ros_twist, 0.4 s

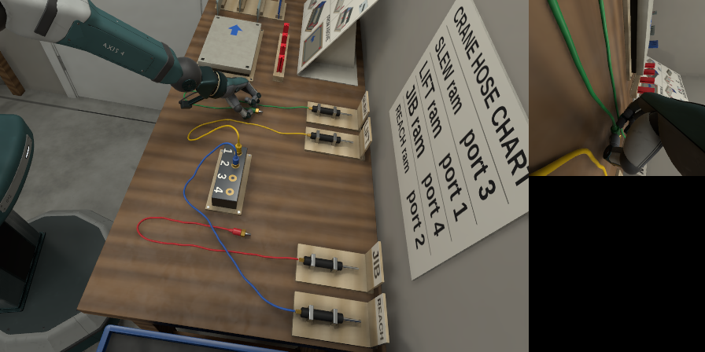R 724 204 4, 66 -33 -68, 45 89 0, 4, tips 18 33 105, 18 61 107, 6 44 73. Camera 614 -436 653, 15 55 -83, 99 -9 11

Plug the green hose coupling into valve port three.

twist: {linear: {x: -0.014, y: -0.009, z: -0.002}, angular: {x: 0.00, y: 0.00, z: 0.00}}
gripper: {position: 0.000}
thumb: {thumb_x: -0.001, thumb_y: -0.001, thumb_z: 0.003}
index: {index_x: -0.002, index_y: -0.001, index_z: 0.002}
middle: {middle_x: 0.000, middle_y: 0.000, middle_z: -0.006}
